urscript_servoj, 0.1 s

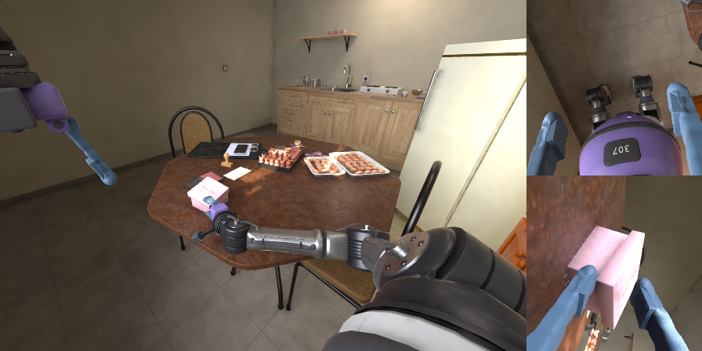R joints 24 47 -40 103 -26 -52 -10, 623 -364 62, 96 -24 -17, 17 -4 99, 36. L joints 112 -1 -74 69 106 -111 76, 443 -51 352, 0 0 -100, 0 -100 0, 100. Torso joints 156. Camera 102 -67 493, 60 -65 -48, -74 -68 0
servoj([0.4104, 0.8208, -0.6999, 1.8039, -0.4532, -0.9027, -0.1681]) # right
rq_move(162) # right
servoj([1.9510, -0.0238, -1.2952, 1.2029, 1.8511, -1.9398, 1.3343]) # left
rq_move(0) # left
set_torso([0.156])

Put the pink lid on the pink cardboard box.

servoj([0.4154, 0.7257, -0.7011, 1.8203, -0.5150, -1.1004, -0.1931]) # right
rq_move(175) # right
